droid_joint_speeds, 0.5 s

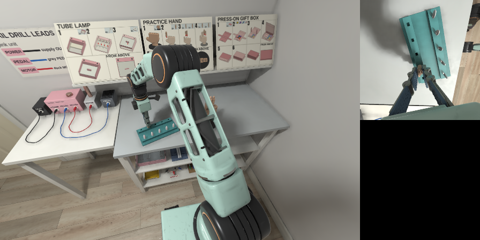R joints -14 47 11 78 -10 55 -81, 581 216 67, 0 0 -100, -95 -32 0, 16. Torso joints 305. Camera -1 121 662, 68 -12 -72, -18 -98 0

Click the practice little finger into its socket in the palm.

[0.07, -0.19, 0.04, -0.03, 0.03, 0.22, -0.07, 1.00, 0.000]
